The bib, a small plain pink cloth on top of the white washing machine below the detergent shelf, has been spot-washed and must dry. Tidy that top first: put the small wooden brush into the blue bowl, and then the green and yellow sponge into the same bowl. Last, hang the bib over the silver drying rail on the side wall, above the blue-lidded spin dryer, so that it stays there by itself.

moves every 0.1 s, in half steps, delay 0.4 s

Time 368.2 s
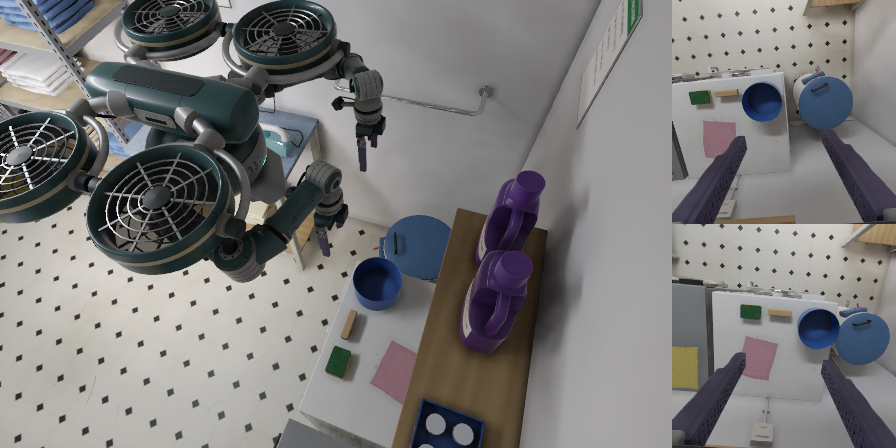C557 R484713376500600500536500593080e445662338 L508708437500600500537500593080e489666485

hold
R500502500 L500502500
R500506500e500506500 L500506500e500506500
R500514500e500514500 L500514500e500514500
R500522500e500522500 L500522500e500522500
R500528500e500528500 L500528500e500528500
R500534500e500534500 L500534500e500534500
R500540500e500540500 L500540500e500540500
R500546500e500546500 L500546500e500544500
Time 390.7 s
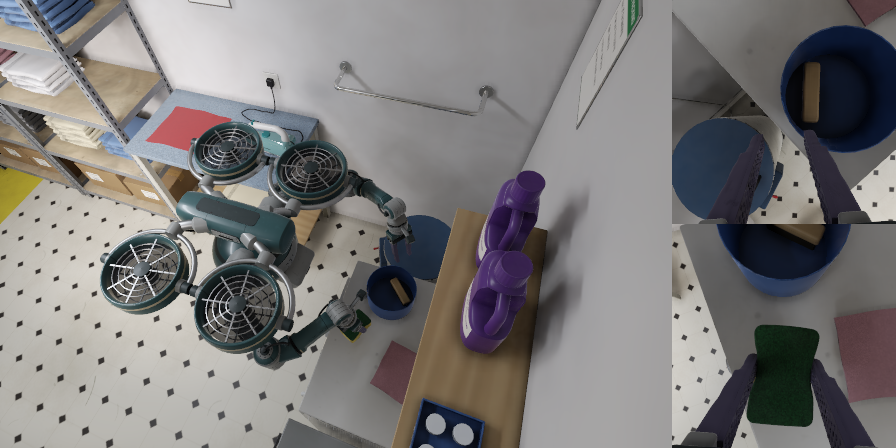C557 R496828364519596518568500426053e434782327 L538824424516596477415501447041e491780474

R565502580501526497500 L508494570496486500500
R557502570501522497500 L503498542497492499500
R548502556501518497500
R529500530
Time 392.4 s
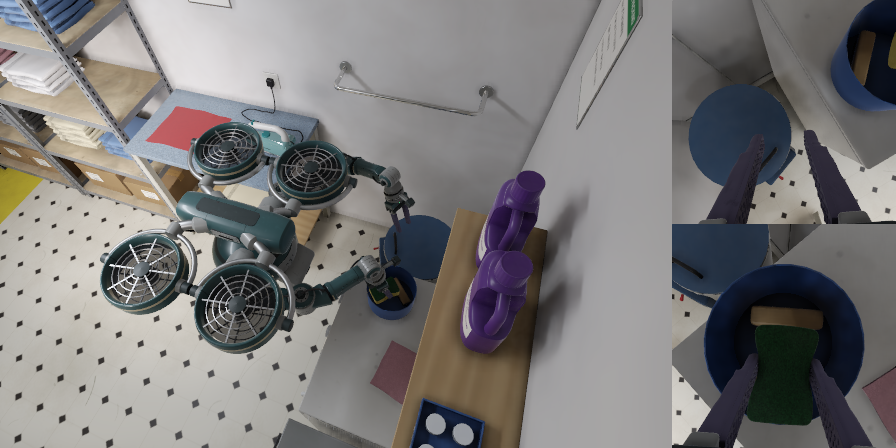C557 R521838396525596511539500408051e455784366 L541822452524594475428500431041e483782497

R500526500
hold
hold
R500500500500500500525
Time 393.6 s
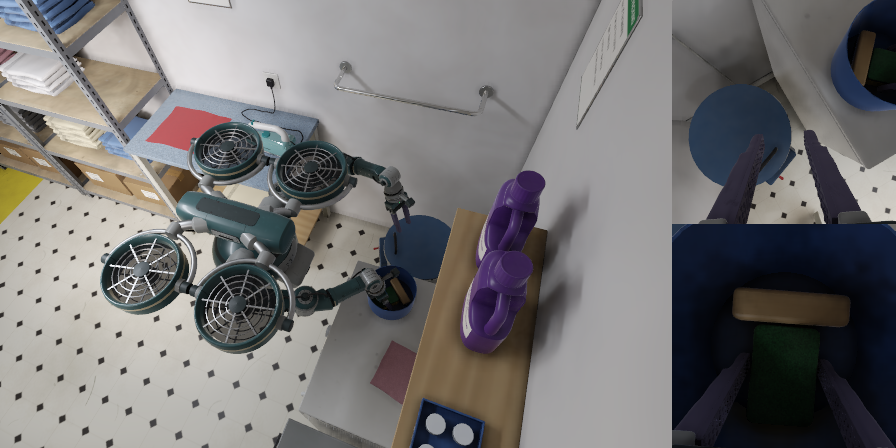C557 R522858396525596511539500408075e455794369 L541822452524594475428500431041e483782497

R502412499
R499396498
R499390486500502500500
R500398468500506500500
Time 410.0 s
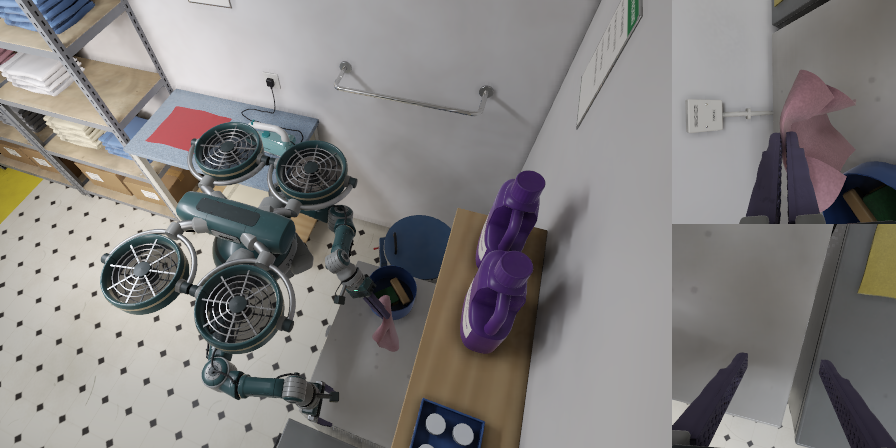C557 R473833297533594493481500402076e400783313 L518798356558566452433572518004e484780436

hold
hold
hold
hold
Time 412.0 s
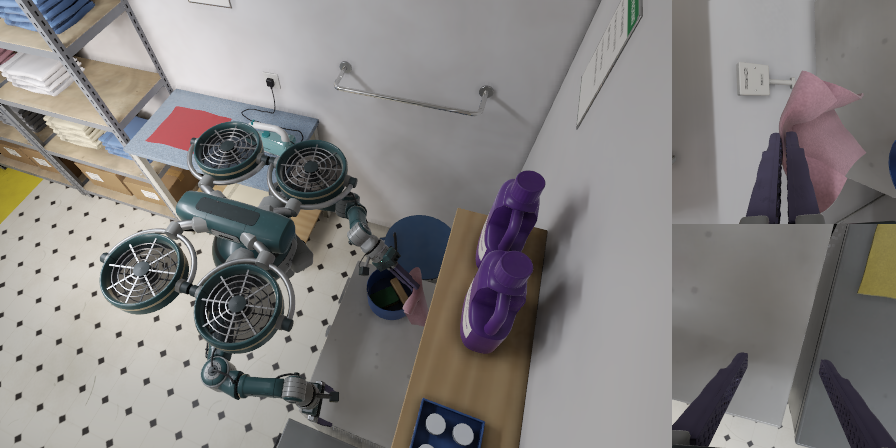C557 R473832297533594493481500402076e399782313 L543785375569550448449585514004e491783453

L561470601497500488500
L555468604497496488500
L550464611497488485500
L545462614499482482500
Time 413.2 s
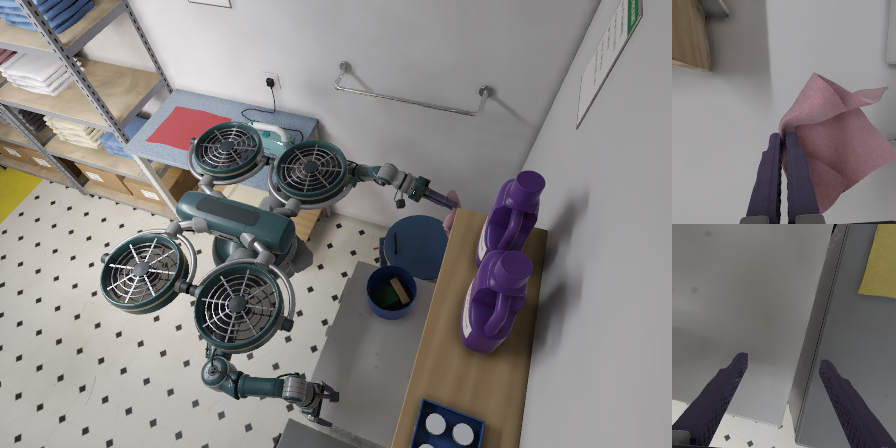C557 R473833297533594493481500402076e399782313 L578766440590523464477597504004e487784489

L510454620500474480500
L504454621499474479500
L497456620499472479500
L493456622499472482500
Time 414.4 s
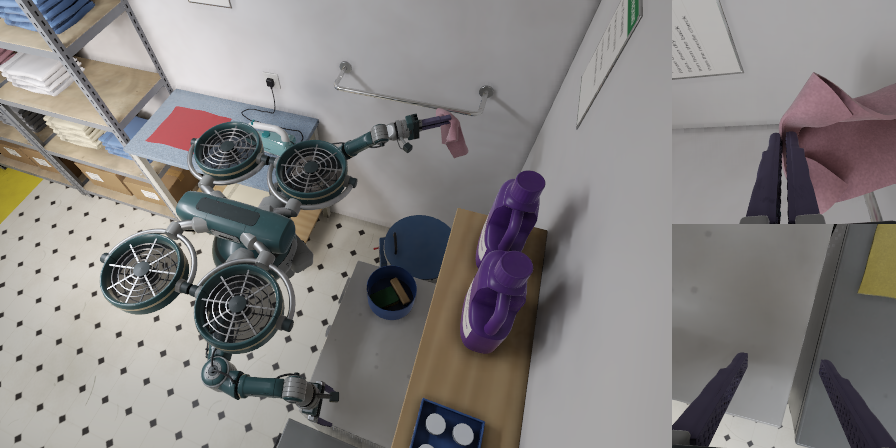C557 R473833297533594493481500402076e399782313 L579740509598489514511599501004e477782505

L432474602501478496500
L431474601502478497500
L430474602502478497500
L430478605501476496500
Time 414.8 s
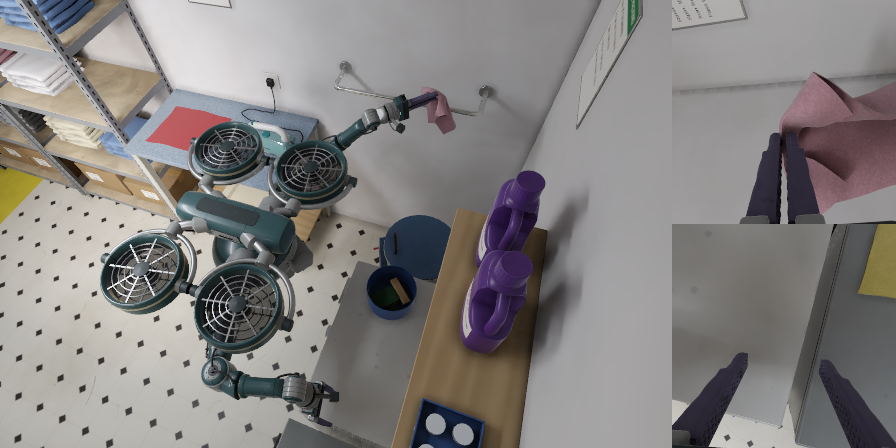C557 R473833297533594493481500402076e399782313 L569734531595486528513599504004e471780511

L430484605501474496500
L429486607501470496500
L427490606504466495500
L426496607504462495500
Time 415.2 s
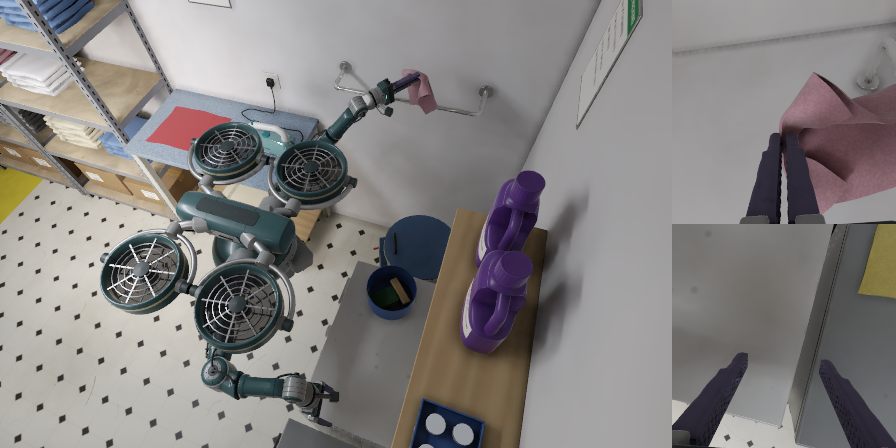C557 R473833297533594493481500402076e399782313 L555729552589484542514599508004e465778515

L424504606502462497500
L428518598497466500500
L441554568489474507500
L454586533480480515500
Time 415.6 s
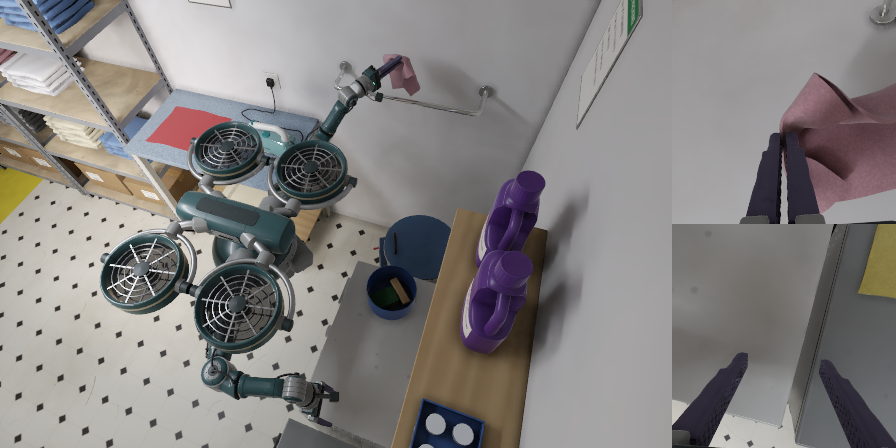C557 R473833297533594493481500402076e399782313 L541726573579481558515598511004e461778517

L471604495476488521500
L481610472469492524500e441506520
L485604460466494524500
L485592455469496524500
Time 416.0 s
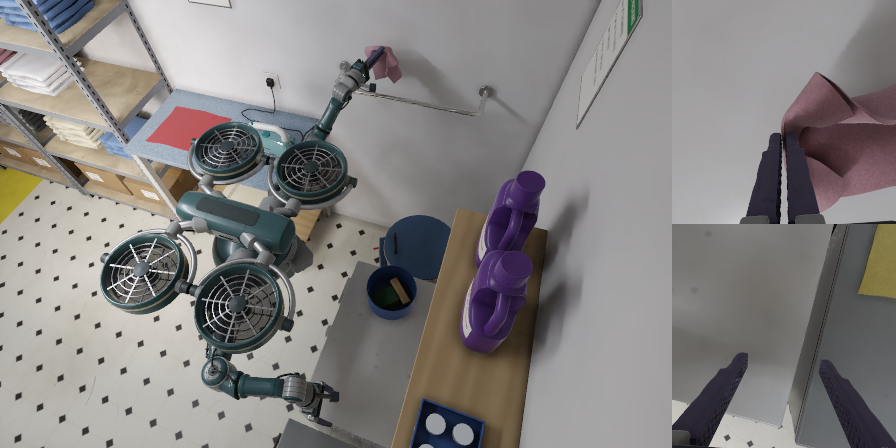C557 R474833297533594493481500402076e399782313 L527731591564483575512599512004e457778520

L485574458474496520500
L487558465478498515500
L494532478
L499514492493500505500
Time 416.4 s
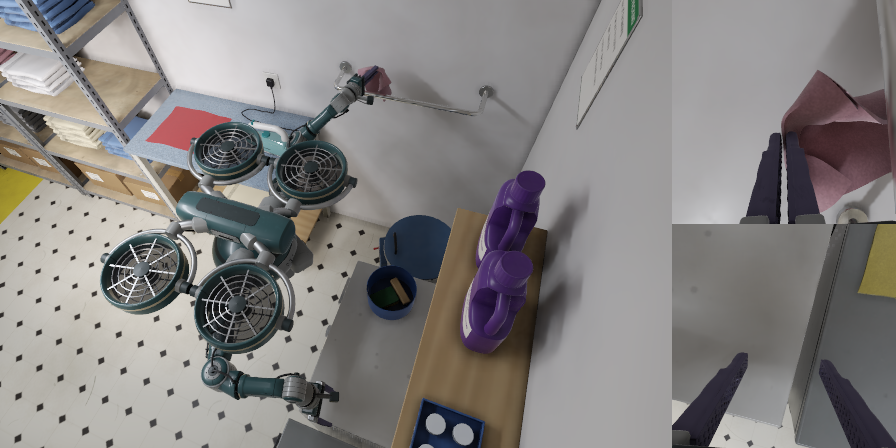C557 R473833297533594493481500402076e399782313 L522751588559506580497600495004e444780524

hold
L501500498
hold
hold
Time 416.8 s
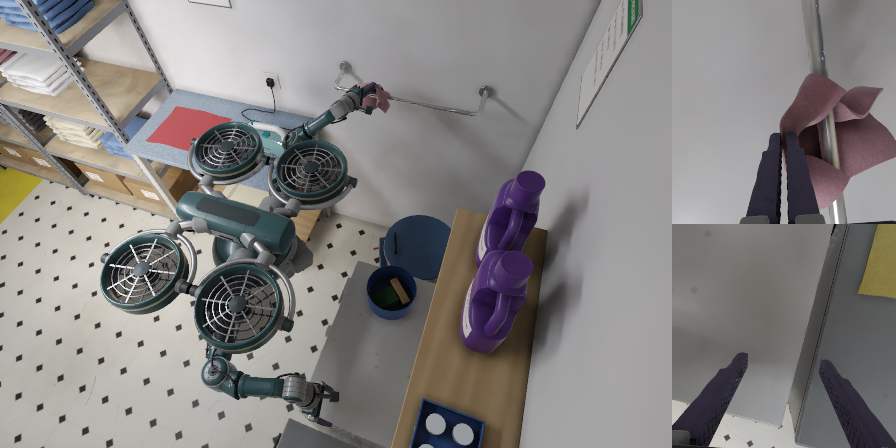C557 R473833297533594493481500402076e399782313 L519762581556523580487597481004e440779525

hold
hold
hold
hold
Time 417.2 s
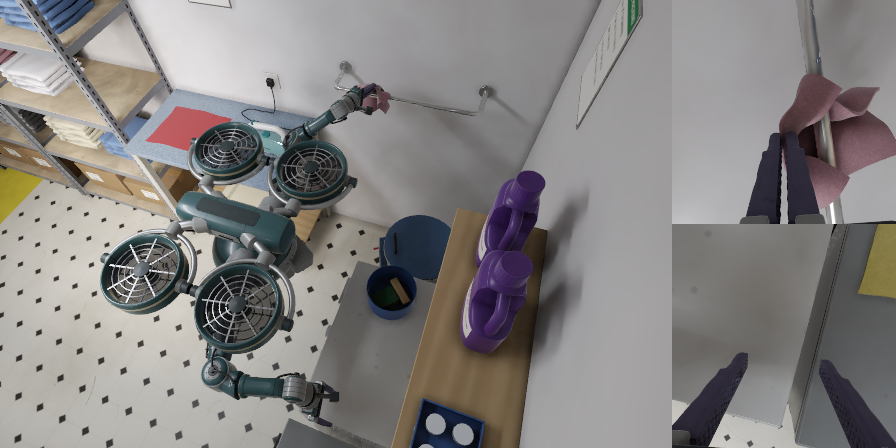C557 R473833297533594493481500402076e399782313 L520763581556524579486597480004e441779525

hold
hold
hold
hold
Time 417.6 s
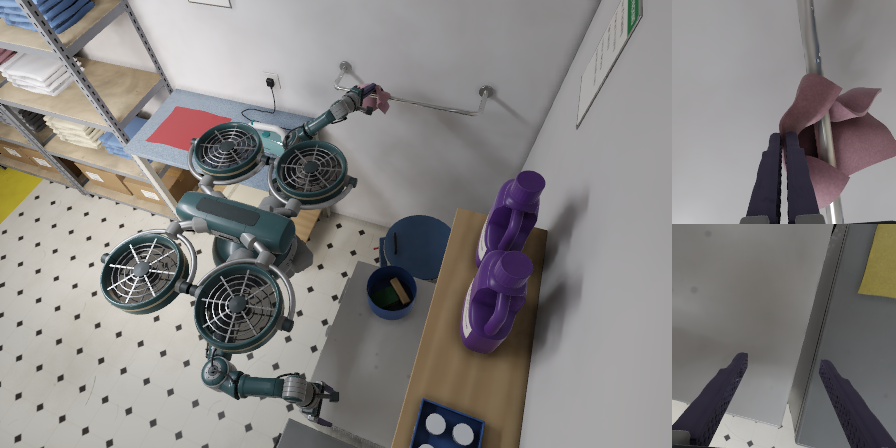C557 R473833297533594493481500402076e399782313 L520763581556524579486597480004e441779525

hold
hold
hold
hold
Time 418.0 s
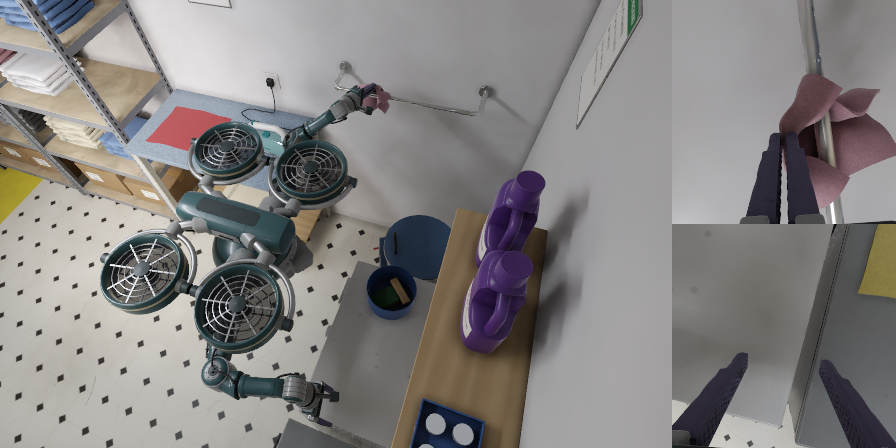C557 R473833297533594493481500402076e399782313 L520763581556524579486597480004e441779525

hold
L496514486499500502500
L490530474496500502500
L488548467495500503500
L488558470495500503500
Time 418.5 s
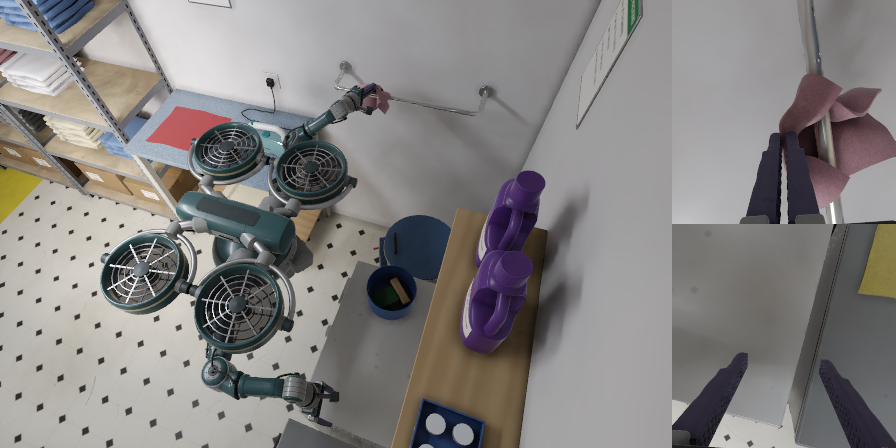C557 R473833297533594493481500402076e399782313 L520763581556524579486597480004e441779525

L492564481
L496566492
L501558498e482512501
L502546501e492514501
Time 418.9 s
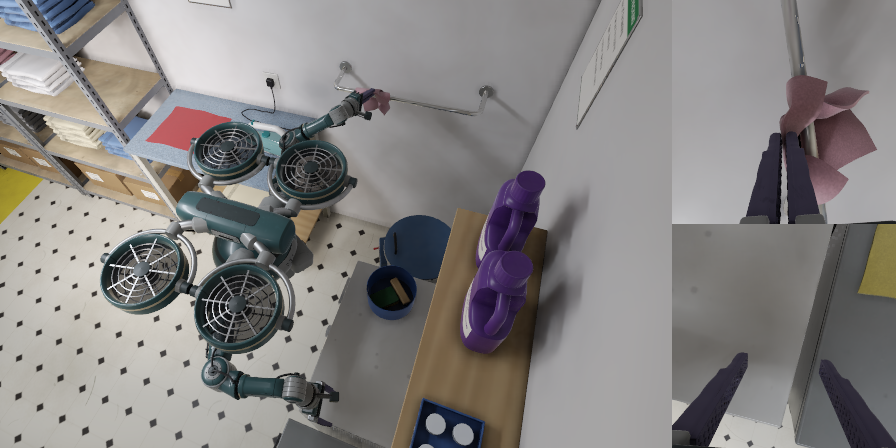C557 R473833297533594493481500402076e399782313 L518768577555526579485597479004e437780525

L500528503e497508500
hold
hold
hold
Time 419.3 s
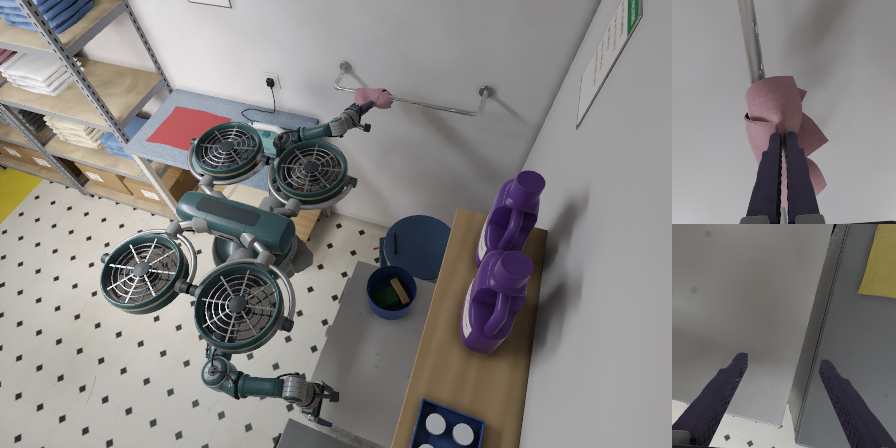C557 R473833297533594493481500402076e399782313 L517781575555527579485596478004e431782526

hold
hold
hold
hold
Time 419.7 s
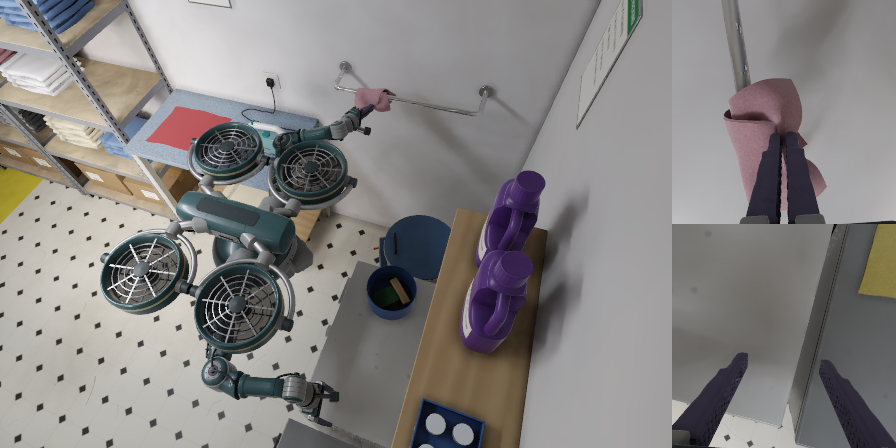C557 R473833297533594493481500402076e399782313 L517783575555527579484596478004e431782526

hold
hold
hold
hold
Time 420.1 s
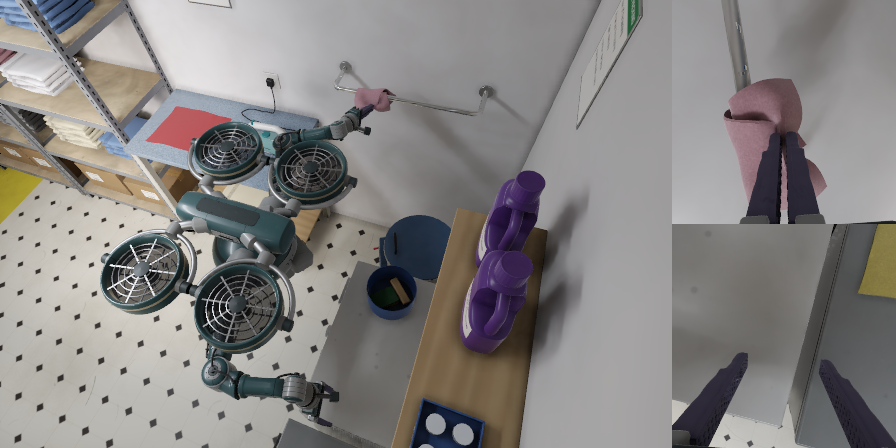C557 R473833297533594493481500402076e399782313 L517783575555527579484596478004e431782526

hold
hold
hold
hold
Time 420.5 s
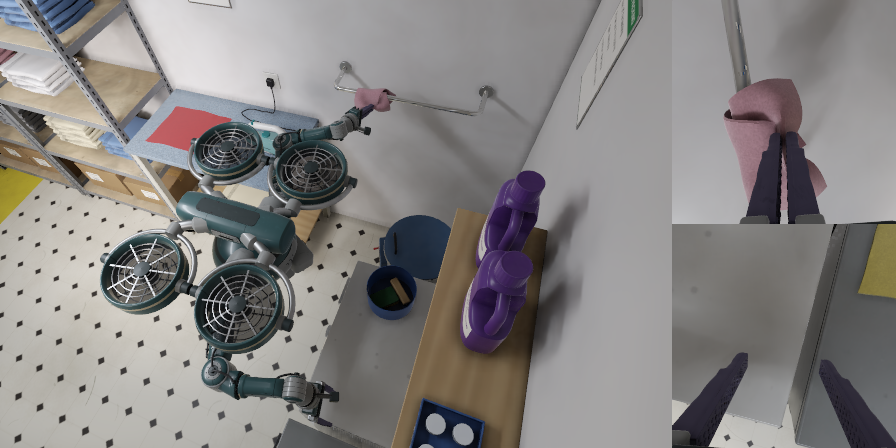C557 R473833297533594493481500402076e399782313 L517783575555527579484596478004e431782526

hold
hold
hold
hold
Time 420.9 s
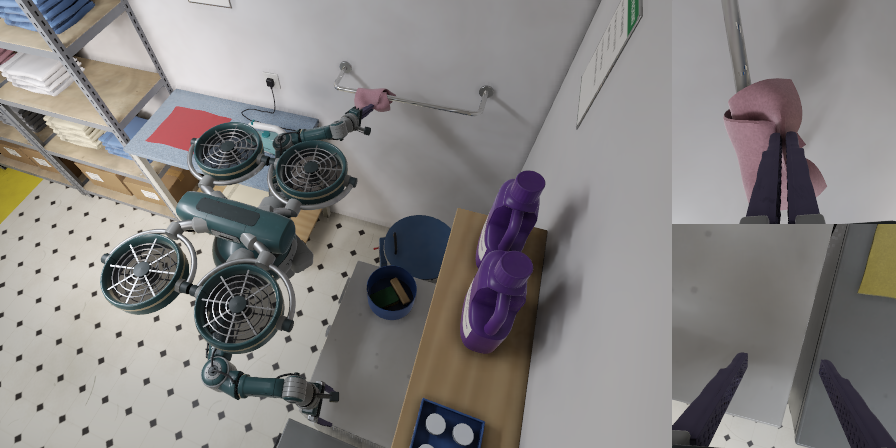C557 R473833297533594493481500402076e399782313 L517783575555527579484596478004e431782526

hold
hold
hold
hold
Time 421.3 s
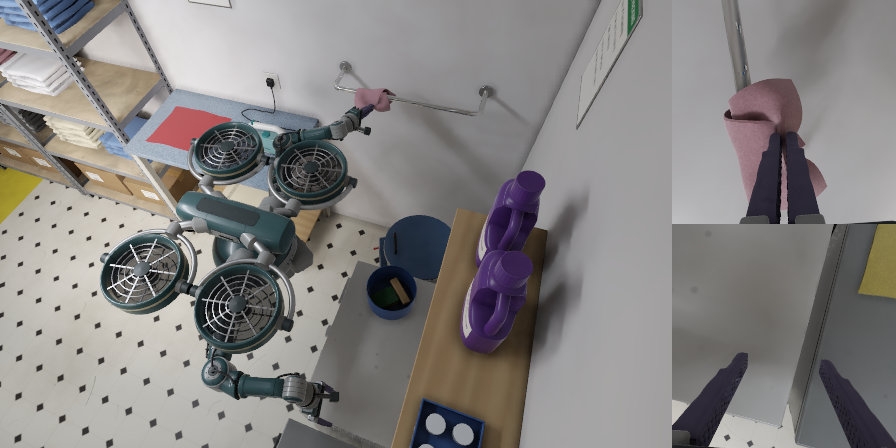C557 R473833297533594493481500402076e399782313 L517783575555527579484596478004e431782526

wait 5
L498500499500502500540
hold
hold
hold
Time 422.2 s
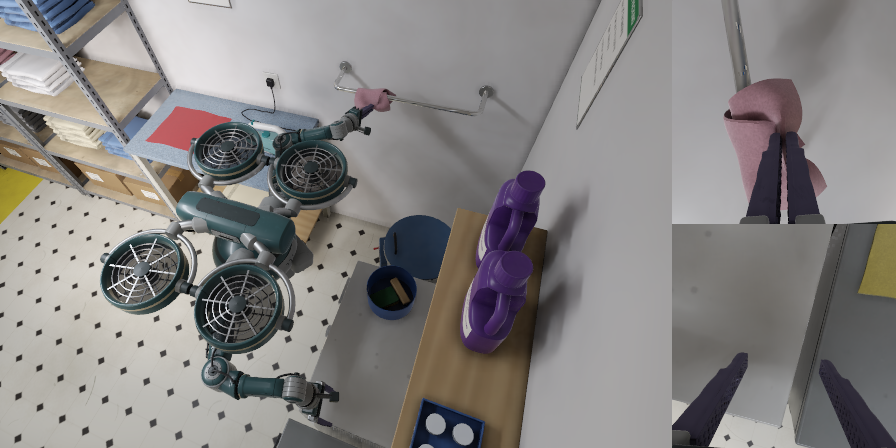C557 R473833297533594493481500402076e399782313 L517783575555527579484596478004e431782526

hold
hold
hold
hold
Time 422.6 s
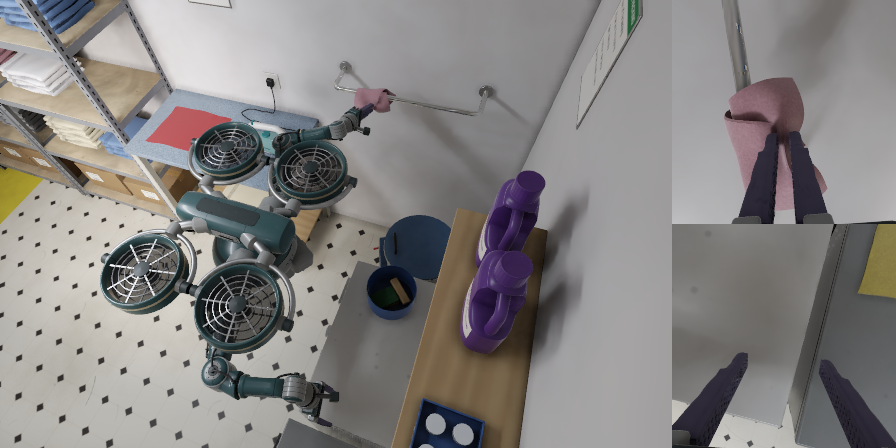C557 R473833297533594493481500402076e399782313 L517783575556527578484596478016e430782526

L499502494499500502500
L493504479
L485506460496504502500
L478512444495506503500
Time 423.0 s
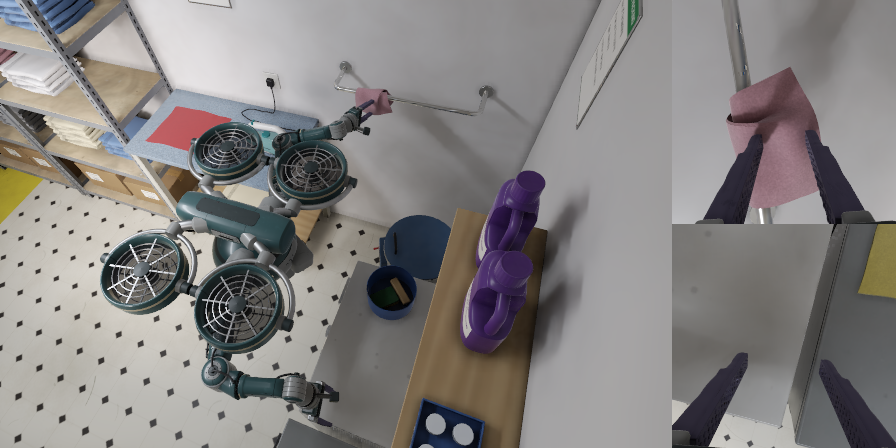C557 R473833297533594493481500402076e399782313 L517783575556527578484596478044e430782526

L477524436493506505500
L479546433493508505500
L485570438492508507500
L496590453491508508500e486514499
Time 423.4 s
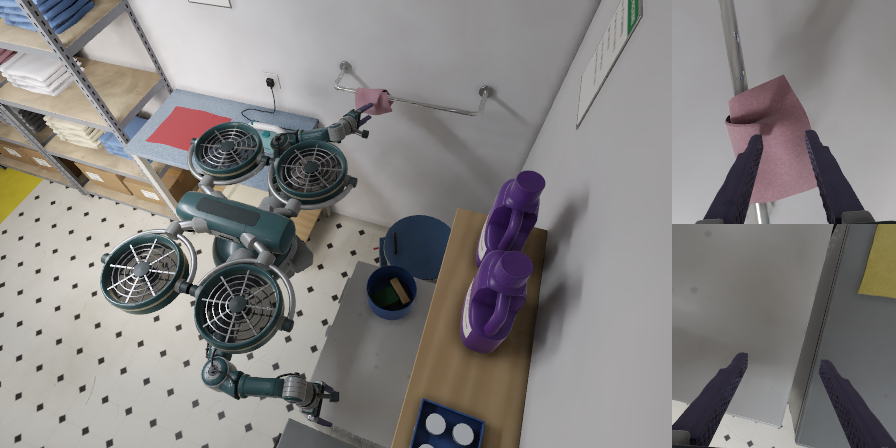C557 R473833297533594493481500402076e399782313 L515784569557529577483596476044e428782525

L505598468491508508500e494514501
L507596478491508508500e499514502
L506586482491508508500
L505576484492506507500
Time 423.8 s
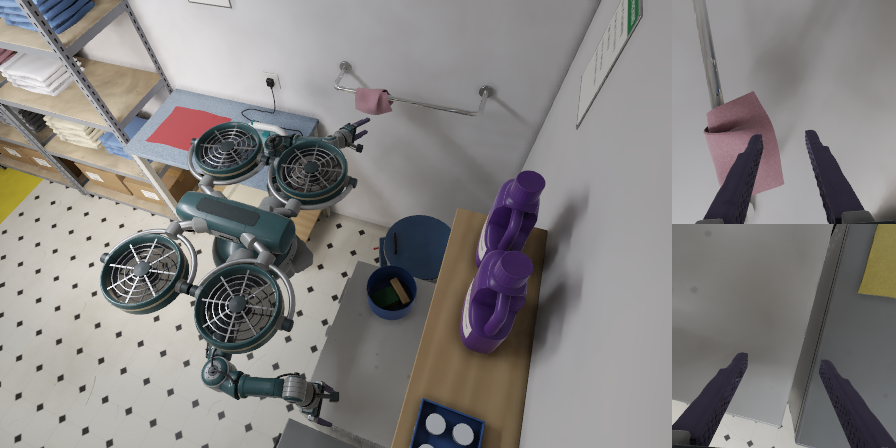C557 R473833297533594493481500402076e399782313 L512794557559535573478594473044e423782525

L504556488493504505500
L503530492
L501510498
hold
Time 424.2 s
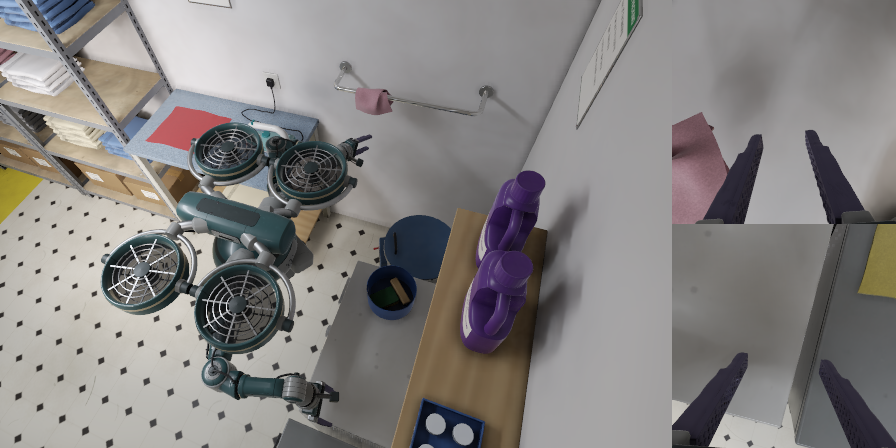C557 R473833297533594493481500402076e399783313 L513814552561542567471591469044e422785525

hold
hold
hold
hold
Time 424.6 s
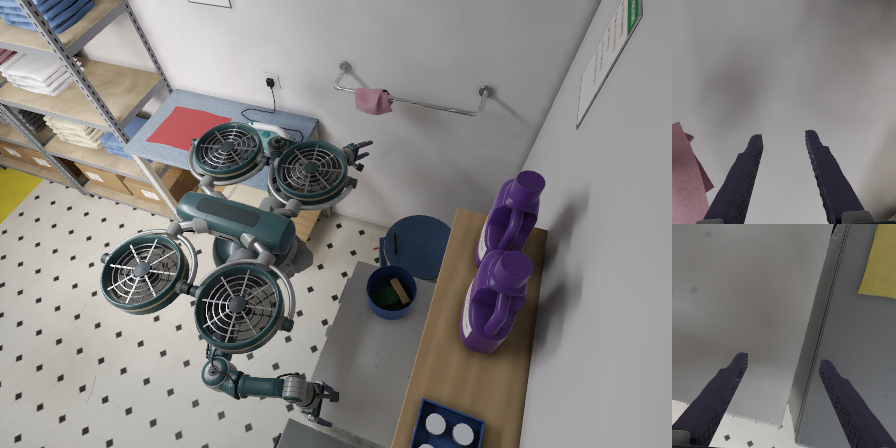C557 R473833297533594493481500402076e400783313 L513818551561544566470590468044e423785525

hold
hold
hold
hold
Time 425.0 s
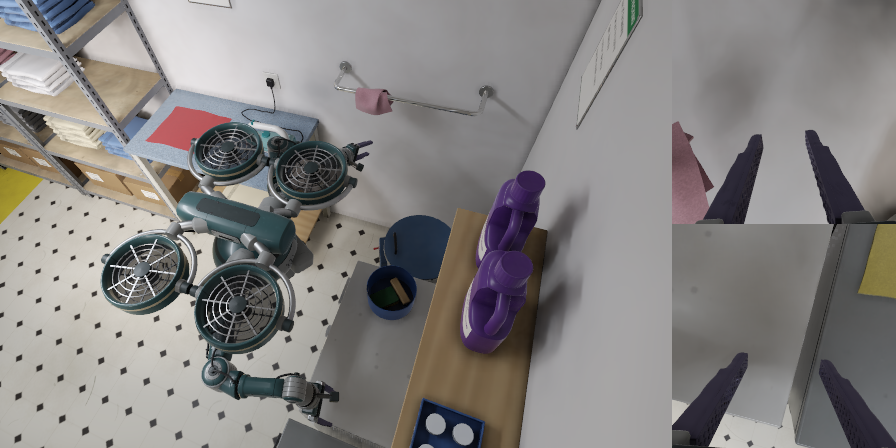C557 R473833297533594493481500402076e400783313 L513818551561544566470590468044e423785525

hold
hold
hold
hold
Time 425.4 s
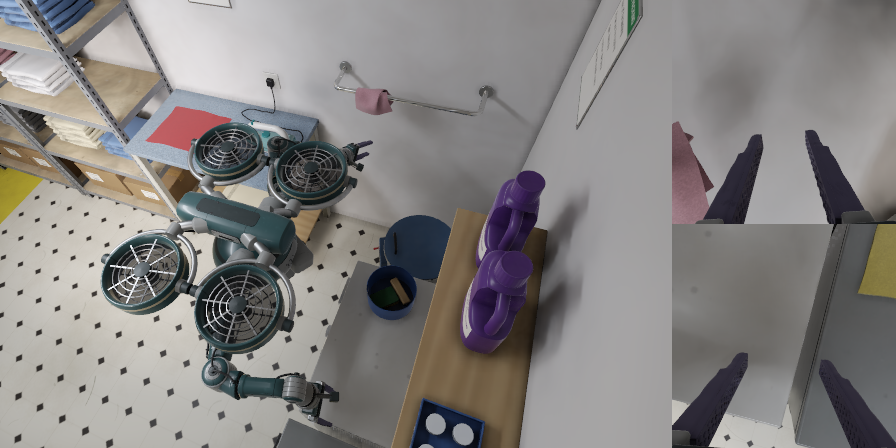C557 R473833297533594493481500402076e399783313 L513818551561544566470590468044e423785525

done
